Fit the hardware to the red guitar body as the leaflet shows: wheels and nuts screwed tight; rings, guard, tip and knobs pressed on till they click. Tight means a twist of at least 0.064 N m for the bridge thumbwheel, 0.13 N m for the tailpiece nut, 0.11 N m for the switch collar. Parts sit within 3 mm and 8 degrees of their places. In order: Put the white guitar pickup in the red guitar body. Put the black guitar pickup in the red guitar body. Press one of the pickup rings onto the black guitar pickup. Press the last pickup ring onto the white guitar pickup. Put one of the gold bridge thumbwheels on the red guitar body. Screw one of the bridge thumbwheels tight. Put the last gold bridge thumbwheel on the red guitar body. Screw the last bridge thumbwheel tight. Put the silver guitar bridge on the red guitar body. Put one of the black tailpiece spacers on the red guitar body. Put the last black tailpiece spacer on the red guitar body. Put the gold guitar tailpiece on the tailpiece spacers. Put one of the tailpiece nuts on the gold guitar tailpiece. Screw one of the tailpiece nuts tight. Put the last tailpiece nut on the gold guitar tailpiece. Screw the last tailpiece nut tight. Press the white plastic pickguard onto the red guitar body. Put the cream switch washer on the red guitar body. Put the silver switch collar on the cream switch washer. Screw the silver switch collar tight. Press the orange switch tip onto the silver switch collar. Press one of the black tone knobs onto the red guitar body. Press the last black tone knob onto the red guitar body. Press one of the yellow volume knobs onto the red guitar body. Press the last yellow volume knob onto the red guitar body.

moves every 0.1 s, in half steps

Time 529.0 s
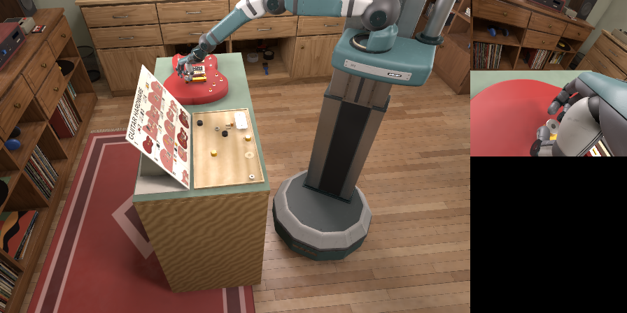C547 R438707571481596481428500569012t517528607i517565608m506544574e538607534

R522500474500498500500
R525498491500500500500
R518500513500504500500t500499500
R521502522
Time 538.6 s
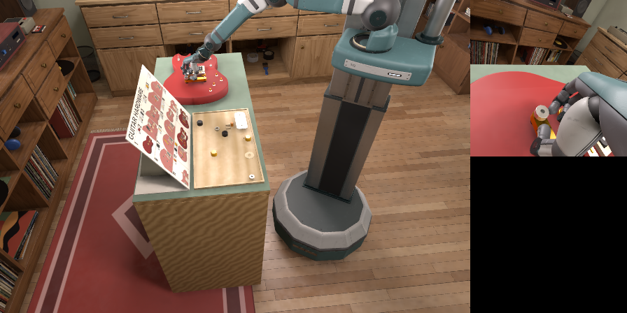C547 R444707573481596481429500571011t518529606i518565608m506544574e538601536

R473502508500500500500i500499500
R482502487500496500500
R478496480i500501500
R474498484500496500500
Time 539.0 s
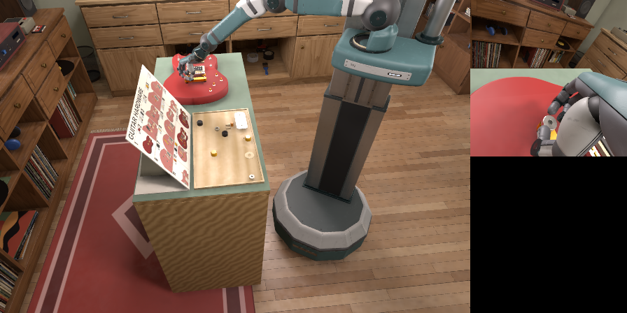C547 R439707571482596480428500569012t517528607i518565608m506544574e538606535

R494500480
R520500475500498500500
R527496492
R518498513500504500500
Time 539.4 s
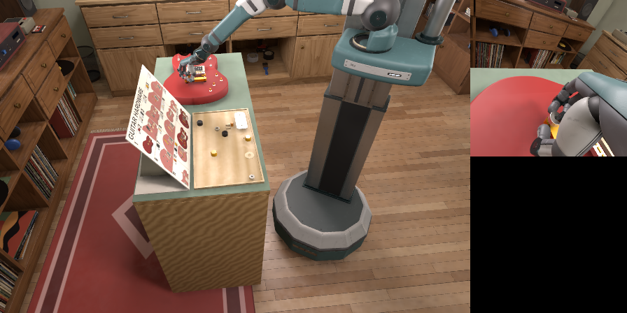C547 R441707569481596481427500569012t518529606i518567608m506544574e537602534

R522502520
R529502519500504500500i500497499
R507498522500504500500
R481500526i500496499
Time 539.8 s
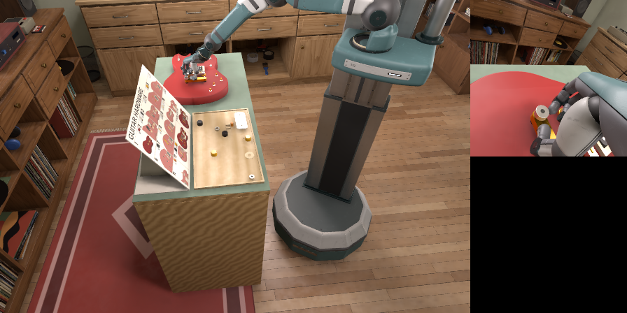C547 R444707573481596481430500571011t518529606i518565608m506544574e538601536

R473502508500500500500i500499500
R481502485500496500500
R478496480
R474498484500496500500
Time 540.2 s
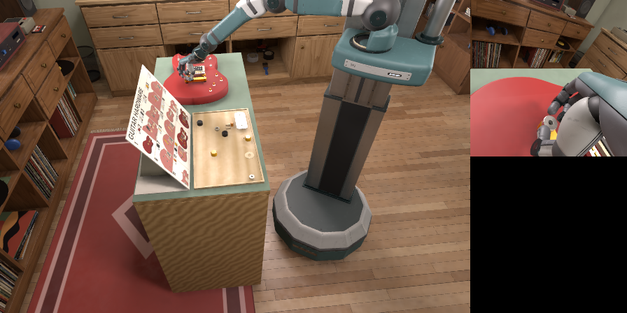C547 R439707571482596480428500570011t518528607i518565608m506544574e538606535

R494500480
R522500476500498500500
R527496492501500501500
R516498515500502500500
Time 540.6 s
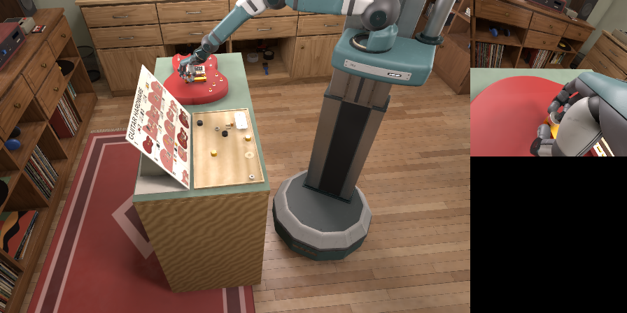C547 R441707568481596481427500569011t518529606i517566609m506544574e537602534

R513502531500506500500i500499499
R517502532
R512498519500504500500i500499499
hold
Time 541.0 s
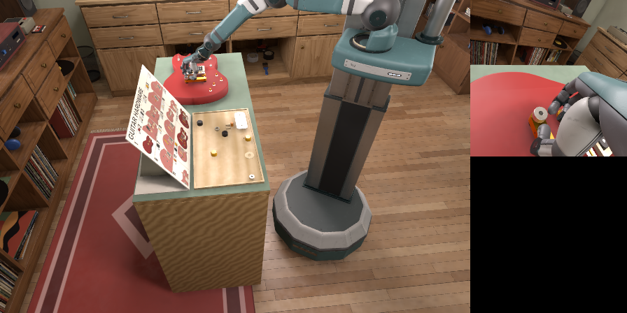C547 R444707574481596481430500571011t518529606i518565607m506544574e538602536

R499500499
hold
R499500501
R490498507
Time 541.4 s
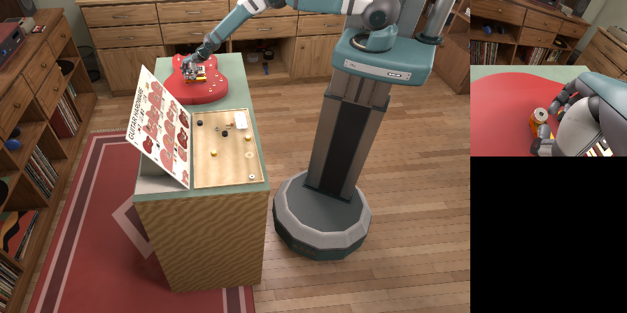C547 R443707574481596481430500571011t518529606i518565607m506544574e538602536

R485500511
R484500496500498500500
R487498482
R479498481500496500500t500501499
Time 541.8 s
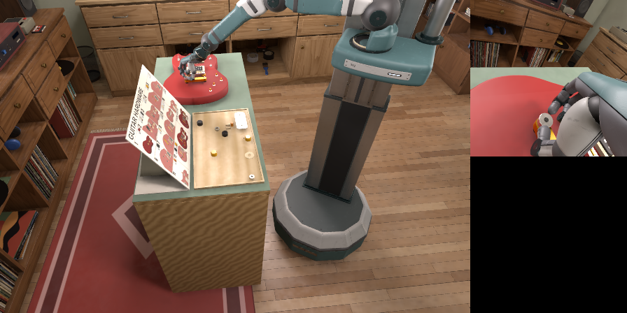C547 R441707572481596480429500570012t517528607i518565607m506544574e538605535

R475498485
R494498480501496501500t500501500
R519500474t500502499
R526500489500500500500t500501500
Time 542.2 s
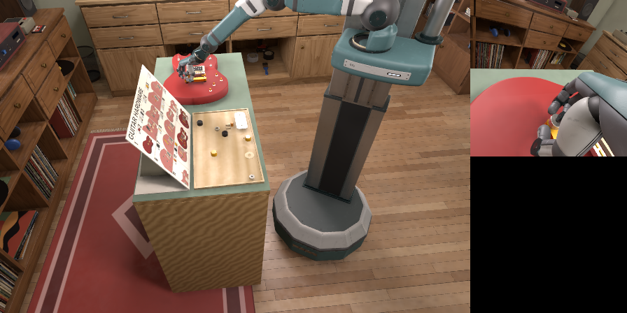C547 R440707569481596481427500568011t517529606i518565607m506544574e537603534

R518498513500504500500
R521502522i500498500
R529502519499504499500
R507498522500504500500i500496499
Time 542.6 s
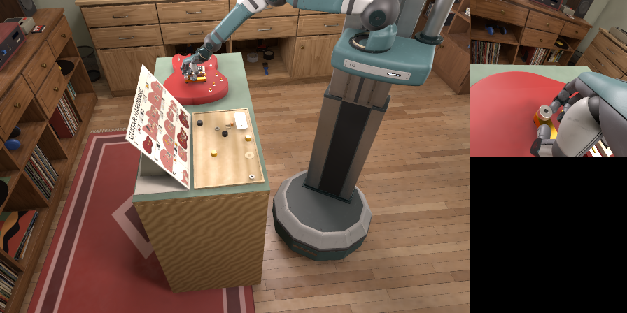C547 R445707572481596481429500570011t517529606i517567609m506544574e538600535

R481500526500504500500
R473502508500500500500
R484502485500496500500i500501500
R481496480i500501500
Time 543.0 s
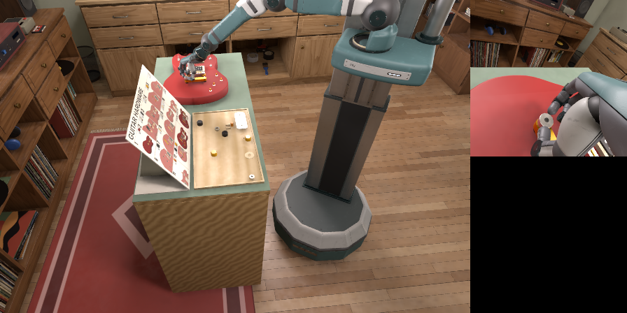C547 R441707572481596481428500570012t517528607i518565608m506544574e538605535

R475498485500496500500
R494500480t501501499
R522500474500498500500
R528498490
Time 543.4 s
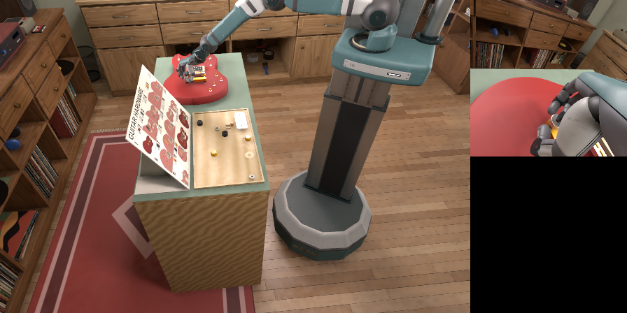C547 R441707568481596480427500568011t518529606i518566608m506544574e537603534

R518498513500504500500
R521502522
R528502520499504499500i500497499
R508500524500504500500i500496499
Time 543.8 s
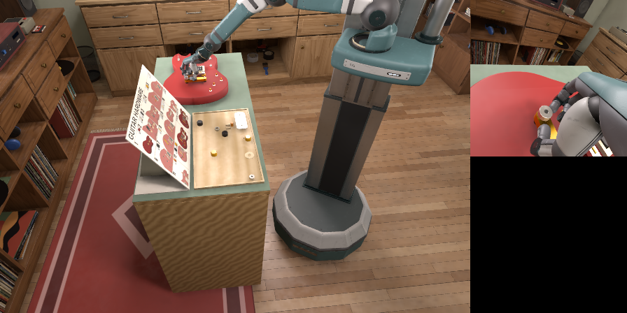C547 R445707572481596481429500570012t518529606i517567608m506544574e538600535

R481500526
R473500508500500500500
R482500487500498500500i500501500
R479498481501496501500t500502500i500501500
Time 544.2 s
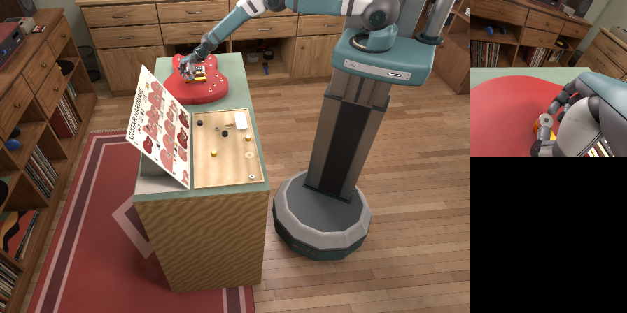C547 R441707572481596480429500570012t517528606i518565608m506544574e538605535

R475498485501496501500
R495500479
R520500475500498500500
R528498490500500500500
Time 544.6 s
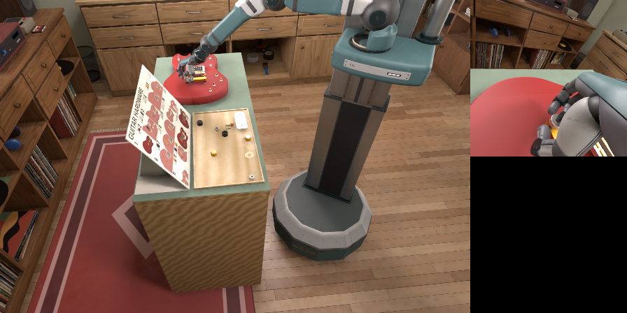C547 R441707568481596481427500568011t517529607i518566608m506544574e537603534

R518498513500504500500
R521502522
R528502520499504499500i500497499
R507498522500504500500i500496499
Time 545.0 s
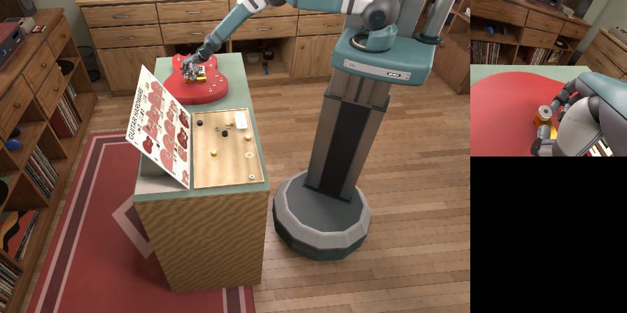C547 R445707572481596481429500570012t517529607i517567608m506544574e538600535

R481500526
R473502508500500500500
R484502485500496500500i500501500
R481498480t501502499i500501500
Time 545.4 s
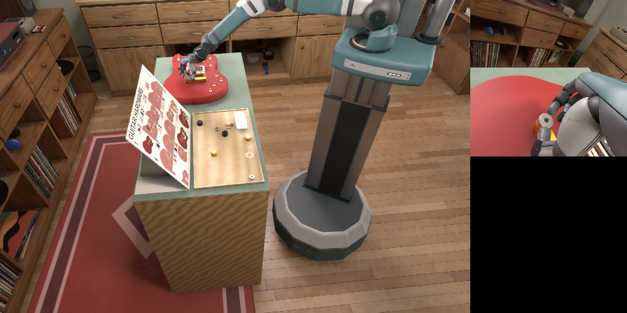C547 R441707572481596481428500570012t516527607i518565608m506544574e538605535

R474498484500496500500t502502499
R495500479
R522500474500498500500t501502499
R528496490500500500500t500501500
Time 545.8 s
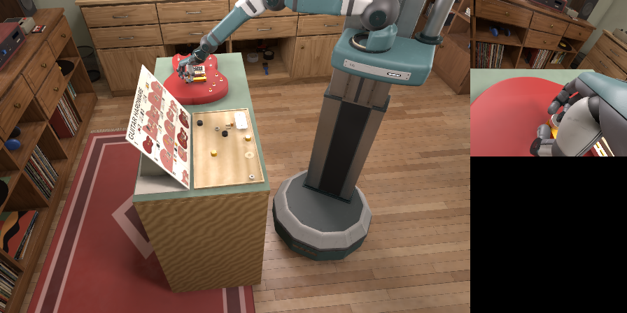C547 R441707568481596480427500569011t518529606i518566608m506544574e537603534

R519498515500504500500
R521502522t499499500
R528502520500504500500i500497499
R507498522500504500500
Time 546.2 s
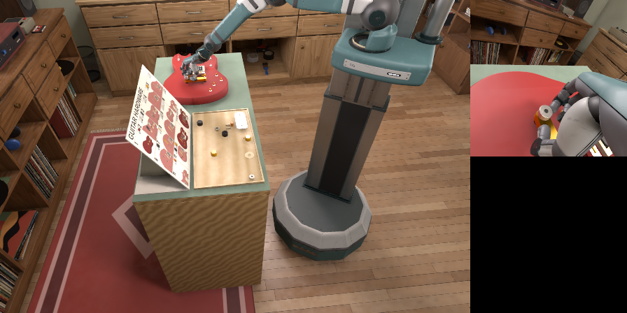C547 R445707572481596481429500570012t517528606i517567608m506544574e538600535

R481500526i500496498
R473500508500500500500i500498499
R482500487500496500500i500500499
R479496481t501502500i500501501
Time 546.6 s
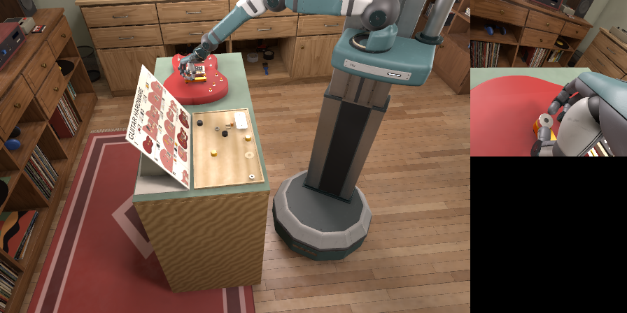C547 R441707572481596481428500570012t516527607i518565607m506544574e538605535

R475498485500496500500
R495500479
R522500474500498500500t501502499
R528498490t500501499
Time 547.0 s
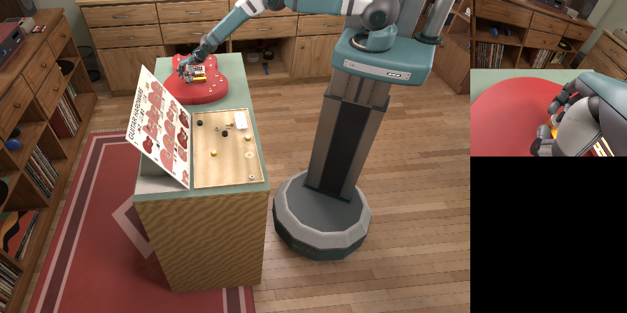C547 R441707568481596480427500569011t518529607i518566608m506544574e537603534

R516498515500502500500
R513502531500506500500i500498499
R517502532t500499500i500497498
R512498519500504500500
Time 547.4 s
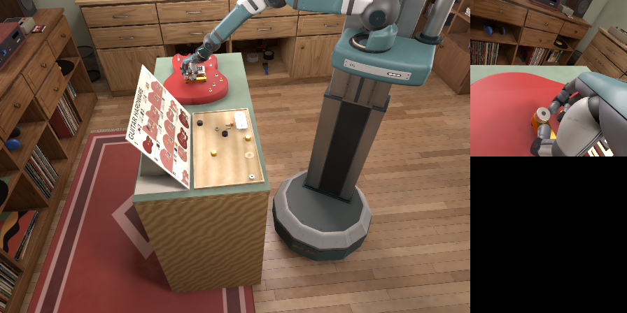C547 R444707573481596481429500571011t518529606i518565608m506544574e538602536

hold
R499500499
hold
R499500501
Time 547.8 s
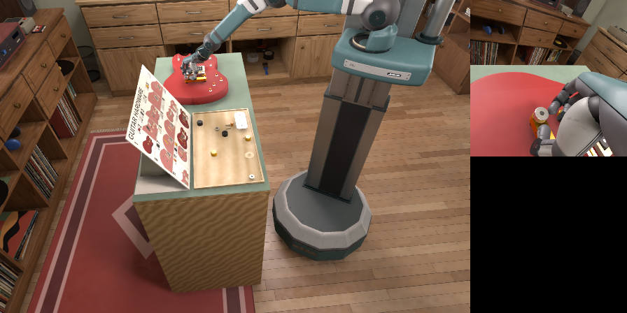C547 R444707573481596481429500571011t518528606i518565607m506544574e538602536

R490500507
R483500512
R483500498500498500500
R487500482i500500501
